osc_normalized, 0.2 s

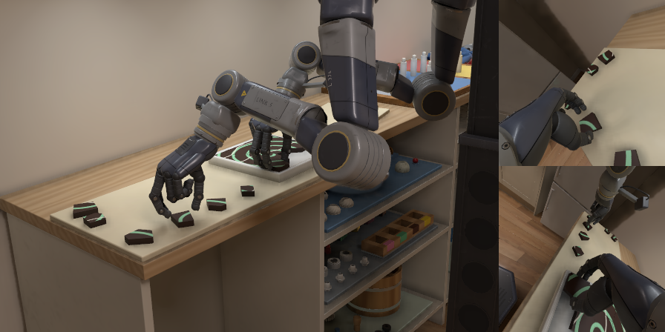R 352 88 49, 0 2 -100, 8 100 2, 41, tips 15 17 125, 24 72 126, 6 74 125, -10 43 56, -22 42 51. L 333 384 45, 0 1 -100, -39 -92 -1, 42, tips 15 -18 124, 24 -75 125, 7 -75 125, -10 -40 66, -22 -39 59. Base. Camera -543 1140 532, 64 -69 -34, -74 -67 -4

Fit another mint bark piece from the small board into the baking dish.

[0.003, -0.003, 0.000, 0.000, 0.000, 0.000, 0.46, 0.000, 0.000, 0.000, 0.000, 0.000, 0.000, 0.000, 0.000, 0.000, 0.000, 0.000, 0.000, 0.000, 0.000, 0.000, 0.000, 0.000, 0.000, 0.000, 0.000, 0.000, 0.13, 0.000, 0.000, 0.000, 0.000, 0.000, 0.000, 0.000, 0.000, 0.000, 0.000, 0.000, 0.000, 0.000, 0.000, 0.000, 0.000, 0.000, 0.000]
